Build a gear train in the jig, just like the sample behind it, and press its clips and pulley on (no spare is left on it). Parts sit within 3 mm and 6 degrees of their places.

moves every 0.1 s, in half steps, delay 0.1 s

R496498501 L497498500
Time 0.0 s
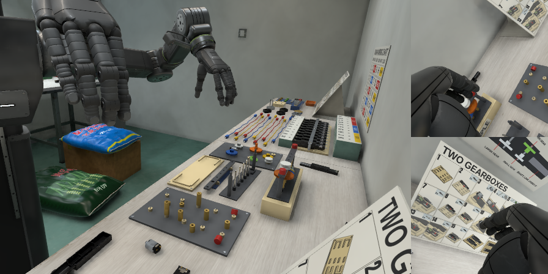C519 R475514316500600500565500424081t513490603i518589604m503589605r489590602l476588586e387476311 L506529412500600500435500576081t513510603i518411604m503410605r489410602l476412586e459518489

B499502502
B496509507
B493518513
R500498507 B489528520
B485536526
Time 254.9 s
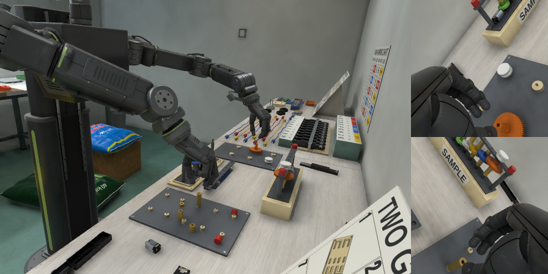C519 R502574388500600500600500491018t513524604i520554605m506554605r492534555l482533550e414500366 L554574483500600500429500570019t513476604i520445605m505445605r491466555l482467550e495521561

hold
hold
R498498501
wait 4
R497498500 L497498500
hold
hold
R497502500 L497500500
R497504500 L498504501
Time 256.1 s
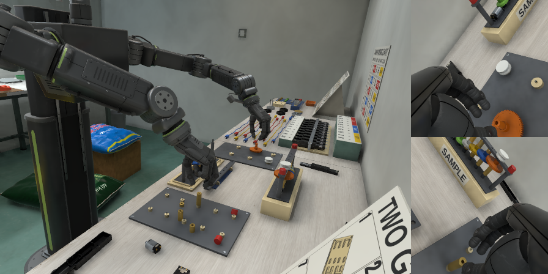C519 R502574388500600500600500491018t513524604i520554605m506554605r492534555l482533550e414500366 L554575483501600501429500571019t513476604i520445605m505445605r491466555l482467550e495522561

R497510500 L498510501
R497514500 L498518501
R496520501 L497522500
R496522501 L497524500
R497522500 L496526498
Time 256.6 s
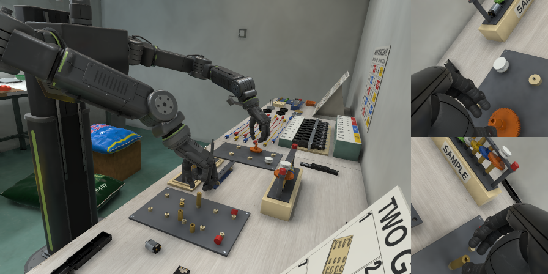C519 R502577388500600500600500491018t513524604i520554605m506554605r492534555l482533550e414501366 L554578483501600501429500571019t513476604i520445605m505445605r491466555l482467550e495523561

R500522500 L496526498
R500522500 L496526498
R498522501 L497524500e501504492
R497516500 L497520500
R497510500 L498514501
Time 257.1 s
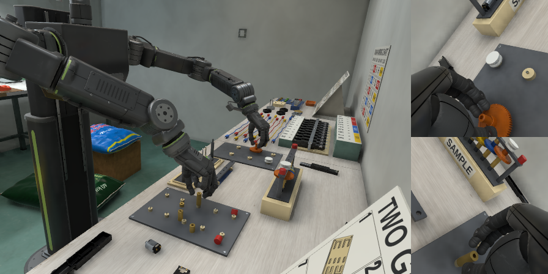C519 R502581388500600500600500491018t513524604i520554605m506554605r492534555l482533550e415504366 L554583483501600501429500571019t513476604i520445605m505445605r491466555l482467550e495525560

R497506500
hold
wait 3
R500498500 L499500498
hold
hold
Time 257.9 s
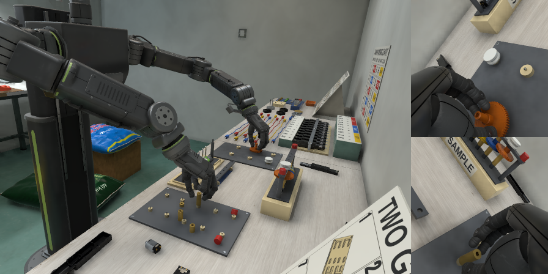C519 R502582387500600500600500491018t513524604i520554605m506554605r492534555l482533550e415504366 L554585483501600501429500571019t513476604i520445605m505445605r491466555l482467550e495525559

L498500501
R498500501t499503500i500498500m500497500 Lt500497500i500502500m500503500
Rt499505500i500496500m500495500 Lt500495500i500504500m500505500
Rm500495500 Lm500505500
Rt500505500i500496500m500495500 Lt500495500i500504500m500506500
Rt500505500i500496500m500495500 Lt500495500i500504500m500506500
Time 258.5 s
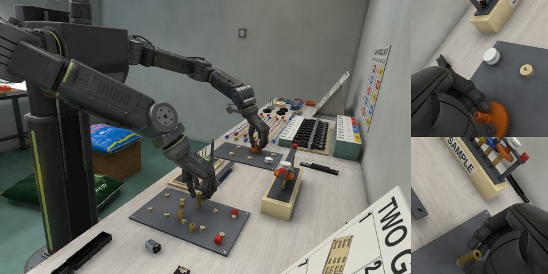C519 R502582387500600500600500491010t512528605i520551605m506550605r492534555l482533550e416504366 L554585483501600501429500571011t513473605i520448605m505449606r491466555l482467550e495525559

R498498501t500501500i500496500 Lt500497500i500504500m500506500
Rt500500499i500496500m500500499 Lt500500499i500505500m500500499
Rt501506498i499499499m499497498 L498500501498500501500t500495499i499501500m500502499
Rt501510497m499496498r500500498l500500498 Lt500490497i499501499m500504498r500500498l501500498
Rt501508498m500497499
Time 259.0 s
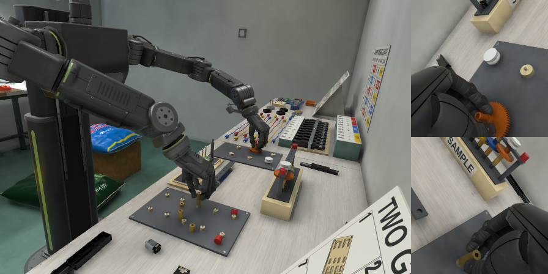C519 R502582387500600500600500491006t512529605i520547605m505548605r492534555l482533550e416504366 L554585482501600501429500571007t513472605i521452606m505452606r491466555l482467550e495525559

Rt500506499r500500497l500500498 Lt500493498r500500497
Rt500504499i500496499l500500498 Li499503499l500500498
Rr500501498 Lr500500498
Lr500499498
R498496501 L497496500l500499499
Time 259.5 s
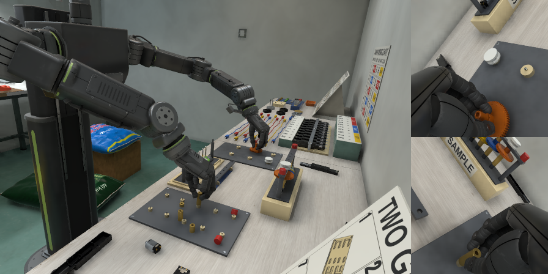C519 R502582387500600500600500491005t513530605i520549605m506547605r492534552l482533547e416504366 L554585483500600500429500571006t513470605i520451605m505453606r492466552l482467547e495525559

R498494501 L497494500t501493498l500499499
R498490501 L497490500r500499499l500499499
R498486501 L496486498
R498482501 L496482498t500493498
R496480501 L496482498
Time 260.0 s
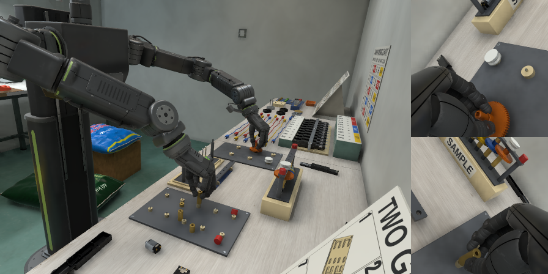C519 R503581388500600500600500491005t513530605i520549605m506547605r492534551l482533546e415504366 L554584483500600500429500570006t513470605i520451605m505453606r492465550l482466546e495525559

R496478501 L497480500
R496478501 L498482501
R498482501 L498484501
R498488501 L498488501
R498492501
